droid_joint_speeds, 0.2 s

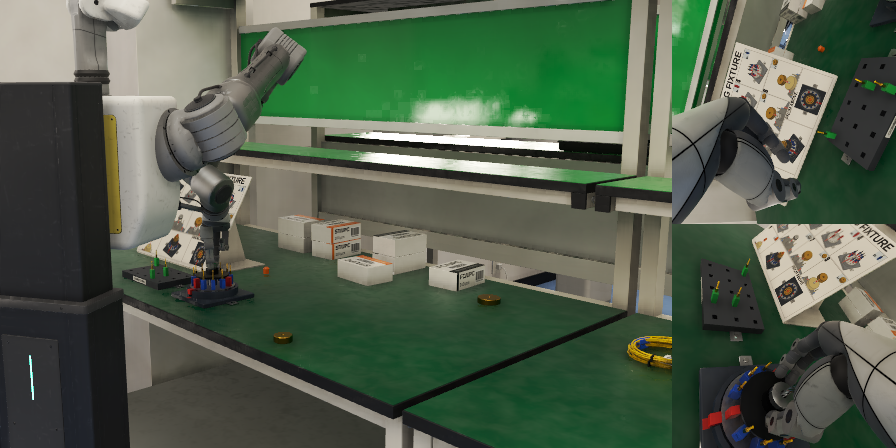R joints 114 28 -124 130 -146 54 -45, 451 -40 88, -2 2 -100, 94 34 -1, 39, tips 14 23 134, 25 78 135, 7 78 136, -11 44 71. L joints 64 90 -92 137 11 -39 47, 558 302 180, 44 26 -86, -64 76 -9, 10, tips 15 -32 134, 17 -70 135, 7 -47 80, -11 -44 71. Torso joints 674. Base. Camera -1227 -861 515, 94 28 -18, 28 -96 0

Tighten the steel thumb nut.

[-0.27, 0.71, 0.03, -0.18, -0.67, -1.49, -1.96, 0.62, 0.000, 0.000, 0.000, 0.000, 0.000, 0.000, 0.000, 0.000, 0.000, 0.000, 0.000, 0.000, -0.04, 0.00, 0.00, -0.02, -0.05, 0.02, 0.02, 0.90, 0.000, 0.000, 0.000, 0.000, 0.000, 0.000, 0.000, 0.000, 0.000, 0.000, 0.000, 0.000, 0.010, 0.000, 0.000, 0.00]
